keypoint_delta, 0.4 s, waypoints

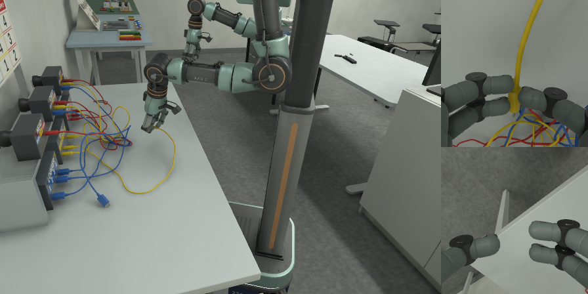R -107 413 1365, -8 100 1, -33 -2 -94, 24, tips 0 -21 129, 12 20 130, -12 20 131. L -203 503 905, -18 95 24, -37 16 -91, 4, tips 0 12 130, 12 -8 130, -12 -11 131. Base. Camera 580, 2 53 85, 100 -5 0

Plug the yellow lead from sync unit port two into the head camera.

R500499498499500496502501505t500500500i500500500m500501500 L517462434496497510485495504t500483488i500513492m500516490 B500500500
